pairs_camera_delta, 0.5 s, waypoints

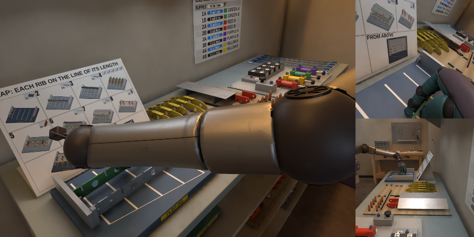R -155 128 640, -9 73 68, 36 -61 71, 0, tips -4 54 116, 20 37 120, 7 52 126, -10 43 55, -22 42 51. Base. Camera 444, -7 -89 -46

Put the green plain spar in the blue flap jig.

position x=+1 y=+11 z=+5 rotation rx=-0.4 ry=-0.2 rz=+0.4 thumb thumb_x=+20 thumb_y=+9 thumb_z=-1 index index_x=+1 index_y=+3 index_z=+2 middle middle_x=-2 middle_y=-12 middle_z=-6 ring ring_x=+0 ring_y=+0 ring_z=+0 little little_x=+1 little_y=-1 little_z=+1 | base forward=+0 left=+0 turn_left=+0.0
